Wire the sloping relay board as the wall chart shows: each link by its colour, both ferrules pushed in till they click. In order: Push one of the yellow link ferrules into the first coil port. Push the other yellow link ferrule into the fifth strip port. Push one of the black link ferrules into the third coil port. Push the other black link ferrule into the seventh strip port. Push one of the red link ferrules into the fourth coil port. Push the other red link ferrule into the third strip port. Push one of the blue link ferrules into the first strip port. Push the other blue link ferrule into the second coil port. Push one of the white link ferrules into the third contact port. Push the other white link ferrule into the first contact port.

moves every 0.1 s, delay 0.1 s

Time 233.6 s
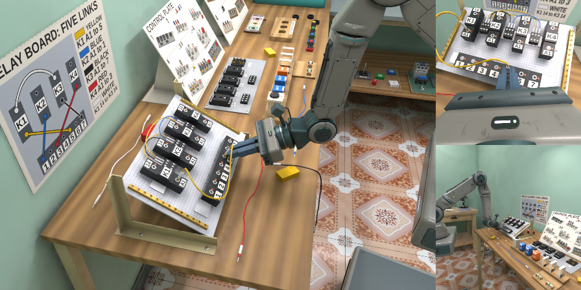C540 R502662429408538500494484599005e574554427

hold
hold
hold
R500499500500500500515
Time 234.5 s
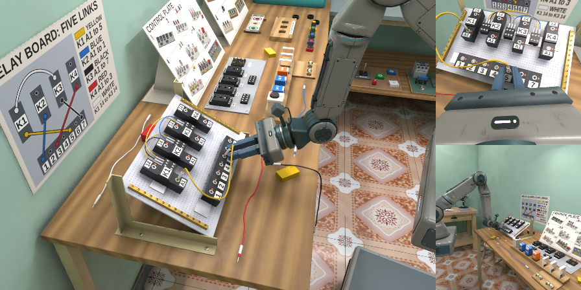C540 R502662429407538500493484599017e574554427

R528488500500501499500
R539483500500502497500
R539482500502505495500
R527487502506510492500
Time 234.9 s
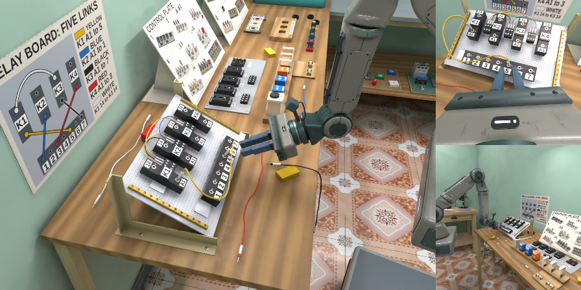C540 R512658429408539501494484599017e579547426

R515493502509515489500
R512497502508519487500
R515498501503522486519
R518498501496525487500
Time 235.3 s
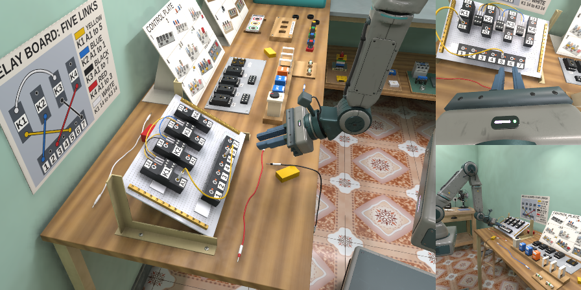C540 R521654430417551523511474596017e587538414

R518499501490526489500
R514501502484527492500
R510504503480527495500
R507504504478526498500
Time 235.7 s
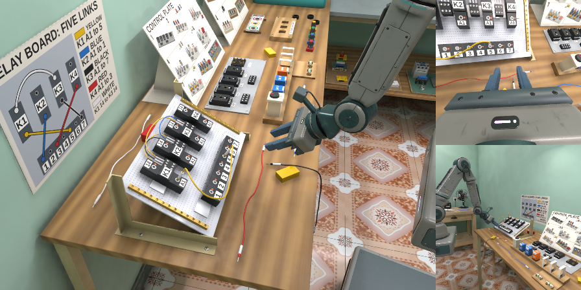C540 R528653431438567542541482590036e595532404

R506504504477525500500
R506504504476524501500
R505504504475524502500
R505504504476524503500
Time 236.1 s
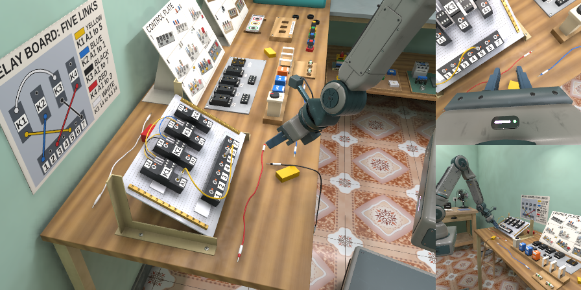C540 R531655433454581537571509570036e598529406

R505504504477523503500
R504504503480520502500
R503503504482518502500e498501493
R503503502482518503500e494503485
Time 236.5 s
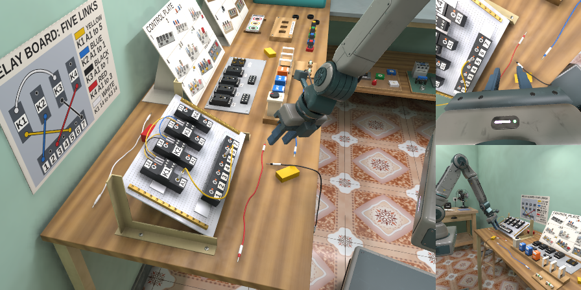C540 R533657434460589523588530537036e599529408

R504503503480521503500
R505505504477523502500
R505505505476524503500
R504505505476524504500
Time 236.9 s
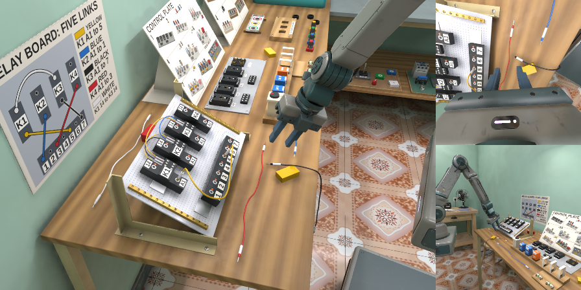C540 R534658435461592508592539500036e597530405

R504505503477524504500
R504505503477524504500
R504505504476524504500
R504505504476524505500
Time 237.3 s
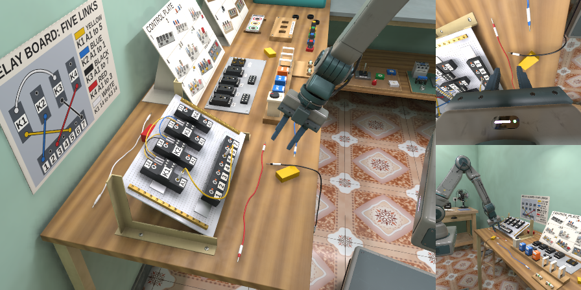C540 R536660437456589491582536455036e595532413

R504505503477524505500
R504505503478525506500
R504507504479526507500
R504510504481526508500
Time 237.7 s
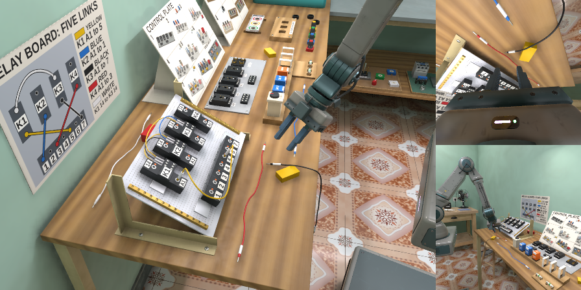C540 R537662438444581480557519420036e592535421

R503514504484525507500
R501517503489520505500
R498520502494510502500
R497517500498503499500e484516502
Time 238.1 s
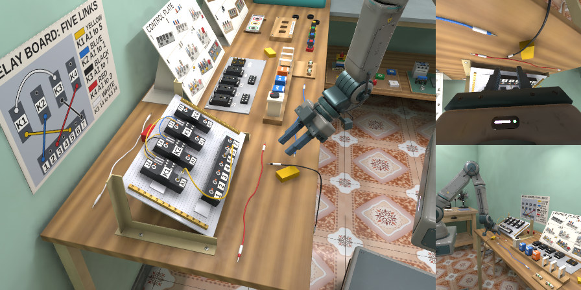C540 R538668440431570484524502403036e586541427

R497510500499500499500e491509499
hold
hold
hold
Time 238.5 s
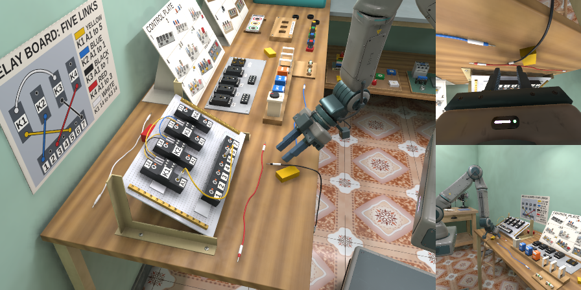C540 R537673440431570484522500402036e582546428

hold
R497502498501506496484
R494504496501511493500
R492506493501513492500
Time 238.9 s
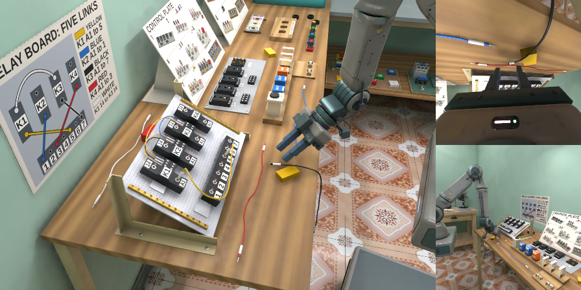C540 R537673440432572487519500402021e582545426

R492508494501513492500
R493510495501512492500
R495510495500510493500
R497508497500506495500
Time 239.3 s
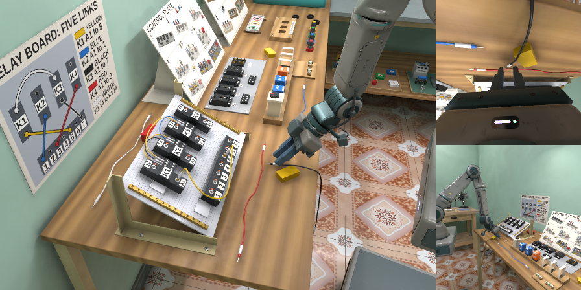C540 R534676438439579499501500400020e580544418

R498505499
hold
R500501500500500500480
hold
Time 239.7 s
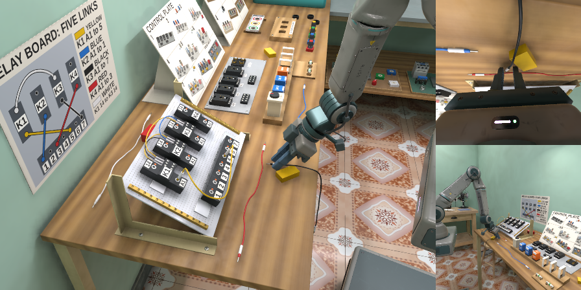C540 R533679437443582503496500400020e579546415

hold
hold
hold
hold
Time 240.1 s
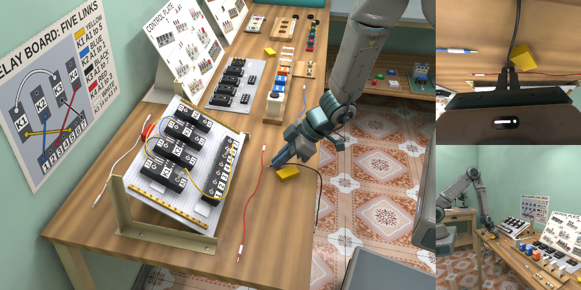C540 R533679437443582503495500400005e579546415

hold
hold
hold
hold
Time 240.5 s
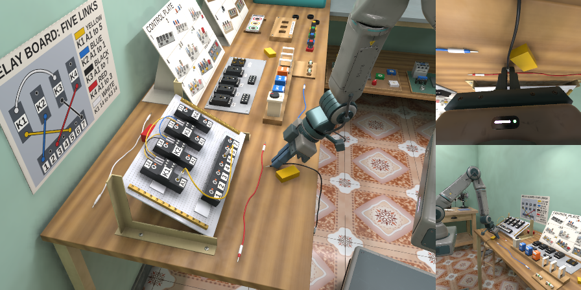C540 R533679437443582503496500400005e579546415

hold
hold
R501487502500501502500
R502474506501502504500
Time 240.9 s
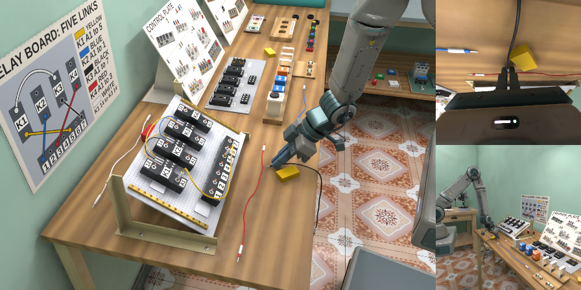C540 R533679437443582503496500400005e579546415

R505465514501504506500
R507462523500506508500
R509458534499508509500
R511454542499509510500
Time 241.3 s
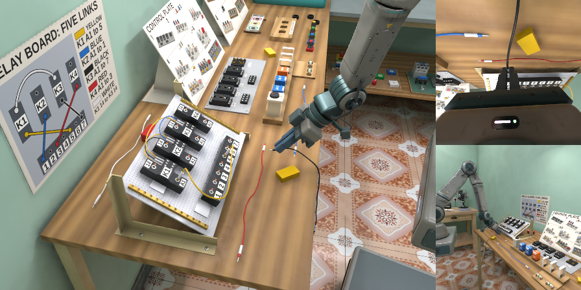C540 R534666442437577506490500400005e589537416

R510449545498507511500
R507446543498504512500
R502442538499500513500
R498439532500496512500
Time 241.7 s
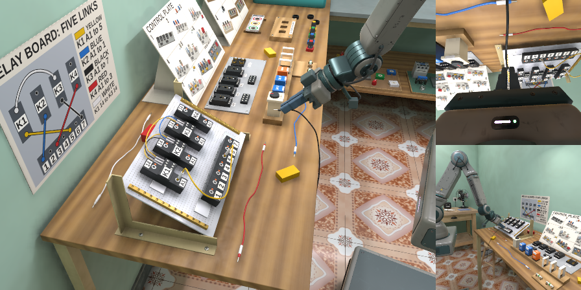C540 R538645460426567511481495402005e606527422

R493436525501492510500
R489435520503489508500
R483435512505485504500
R478437506507483501500
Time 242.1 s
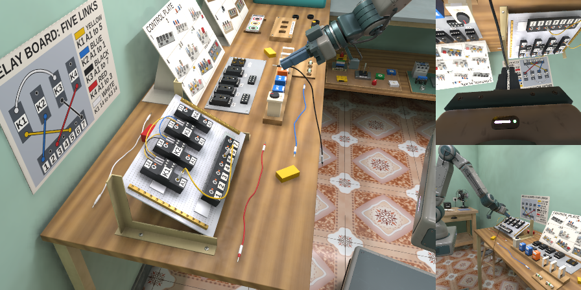C540 R536618471416555504491494401005e622522422

R470442497509481496500
R463451487511480492500
R457478475511480484500
R456506466511481478500
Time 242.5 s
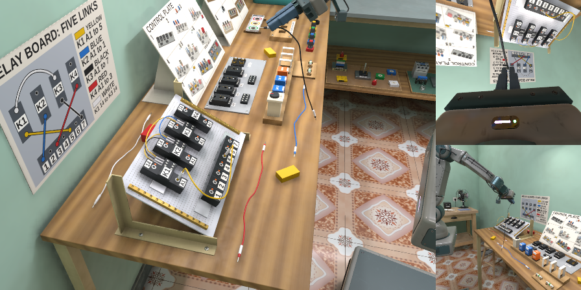C540 R526596471419557491514505401005e625520419

R461526465512485474500
R469534469515489473500e452516487
R476537472518493474500
R478538474521495475500
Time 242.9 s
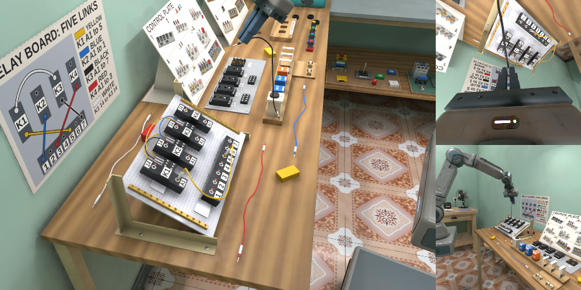C540 R508601457449585486543512411005e608526417

R481537477525496477500
R482536478527497479500
R482537478529497482500
R482539478529496484500
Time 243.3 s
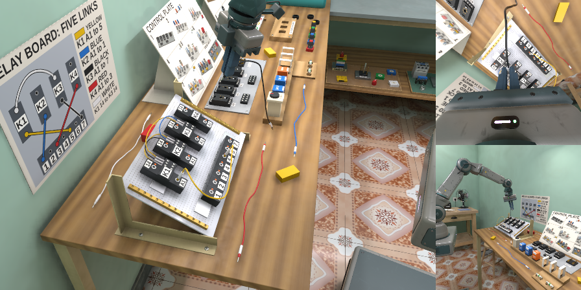C540 R500617447480597515555524420005e589536404

R482541478528495487500
R482541479525495489500
R483539483519495492500
R484535488513495494500
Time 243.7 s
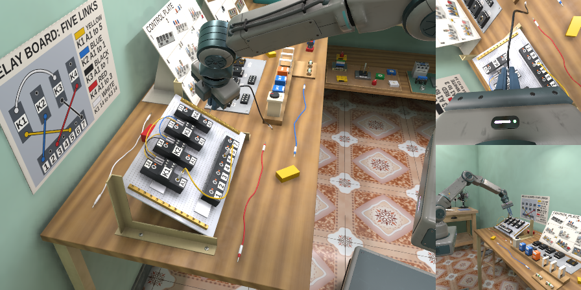C540 R492633437496586551566541437005e574553384

R487529494507496496500
R489524498504497498500
R493515500
R497506501
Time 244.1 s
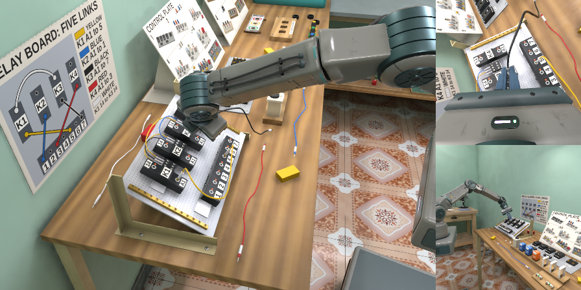C540 R486646434498578562572544446005e566567377

R499501501
hold
R500501500
hold
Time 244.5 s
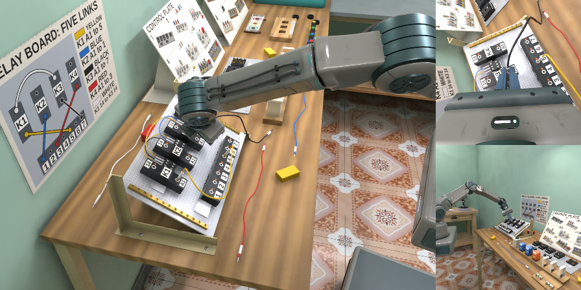C540 R485648434498578563572545447005e565569377

hold
hold
hold
hold
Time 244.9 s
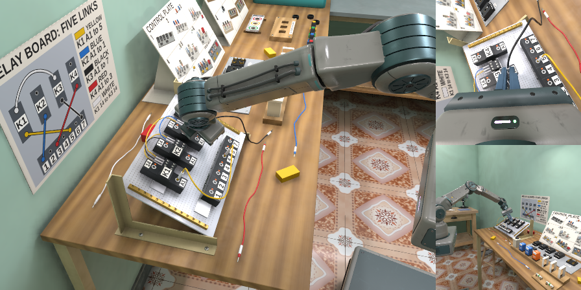C540 R485648434498578563572545447005e565569377

R499502501
R499504501
R498505501
R498504501
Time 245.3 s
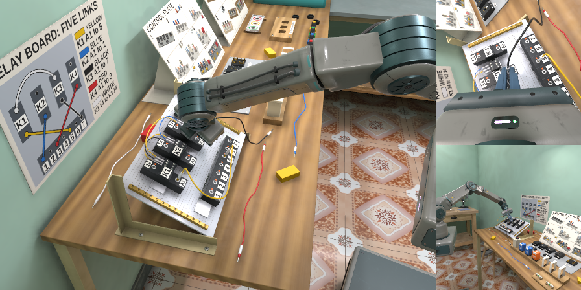C540 R485649434498578563572545447005e565570377

R497504501
R498505501
R498505500
R497505500
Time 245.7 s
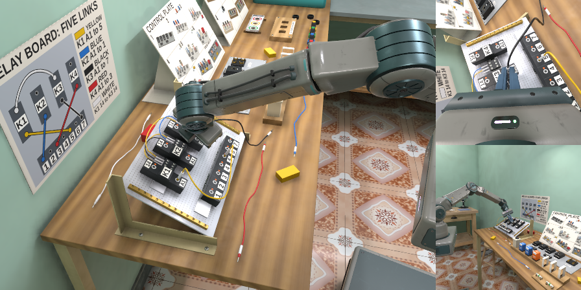C540 R484651434498578563572545447005e564572378

R498505501
R498505501
R498505500
R497507501
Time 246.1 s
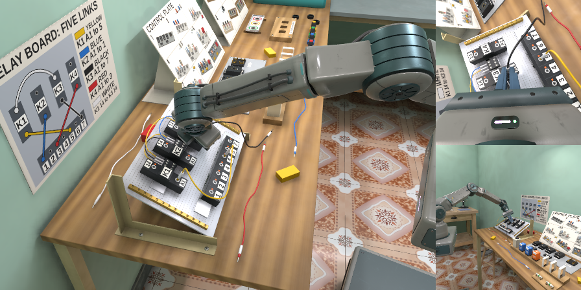C540 R483652435498578563572545447005e563573378

R500501500
hold
hold
hold
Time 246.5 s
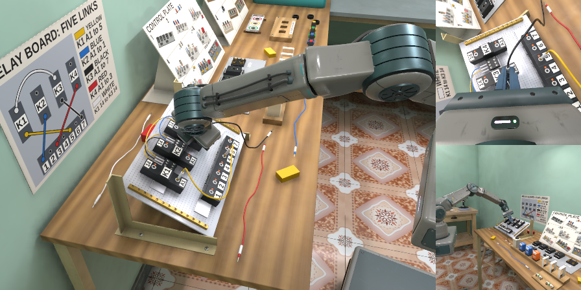C540 R483652435498578563572545447005e563573378

hold
hold
hold
hold
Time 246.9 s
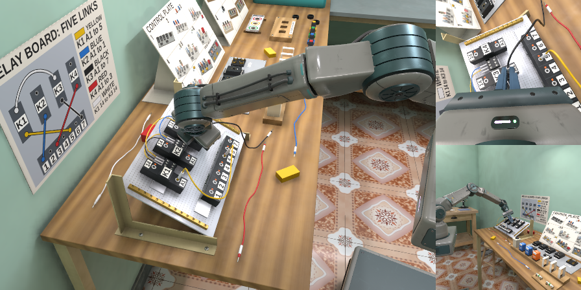C540 R483652435498578563572545447005e563573378

hold
R500501500500500500514
R500501500500500500512
hold
